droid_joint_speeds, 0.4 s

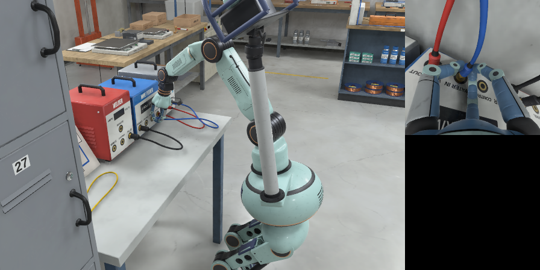R joints 19 23 93 13 39 -118, 545 -172 923, 29 -1 -96, 1 100 0, 7, tips 0 -24 145, 5 2 146, -4 3 147. Torso joints 200. Base. Camera -302 1352 1696, 33 -83 -45, -93 -36 -1

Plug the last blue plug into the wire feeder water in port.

[0.05, -0.12, 0.35, 0.63, -0.54, -0.62, 0.73, 0.000, 0.000, 0.000, 0.000, 0.000, 0.000, 0.000, 0.000, 0.000, 0.000, 0.000, 0.000, 0.000]
